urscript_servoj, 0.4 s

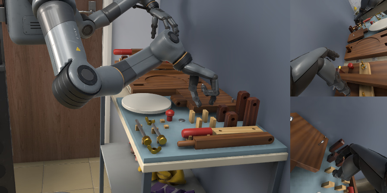R joints -3 49 -20 123 -3 -81 60, 509 -363 882, 9 -25 -96, 89 -41 19, 13, tips 17 24 124, 25 63 125, 6 44 75, -13 40 67. L joints 40 23 10 82 63 -97 -51, 652 233 981, 8 -19 -98, -38 90 -21, 96, tips 17 13 122, 29 -106 123, 6 -107 125, -18 -107 121. Torso joints 652. Base. Camera -91 -1167 1246, 41 85 -34, 91 -41 6
servoj([-0.0597, 0.8596, -0.3509, 2.1535, -0.0493, -1.4068, 1.0489]) # right
rq_move(221) # right
set_thumb([0.017, 0.024, 0.124]) # right
set_index([0.025, 0.063, 0.125]) # right
set_middle([0.006, 0.044, 0.075]) # right
set_ring([-0.013, 0.040, 0.067]) # right
servoj([0.6932, 0.3995, 0.1679, 1.4361, 1.1016, -1.7014, -0.8826]) # left
rq_move(0) # left
set_thumb([0.017, 0.013, 0.122]) # left
set_index([0.029, -0.106, 0.123]) # left
set_middle([0.006, -0.107, 0.125]) # left
set_ring([-0.018, -0.107, 0.121]) # left
set_torso([0.652])
set_base([0.000, 0.000, 0.0000])

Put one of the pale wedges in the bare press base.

servoj([-0.0728, 0.8608, -0.3485, 2.1471, -0.0659, -1.3946, 1.0569]) # right
rq_move(255) # right
set_thumb([0.019, 0.045, 0.118]) # right
set_index([0.023, 0.045, 0.118]) # right
set_middle([0.006, 0.044, 0.072]) # right
set_ring([-0.013, 0.040, 0.064]) # right
servoj([0.6896, 0.3990, 0.1685, 1.4412, 1.0981, -1.6982, -0.8807]) # left
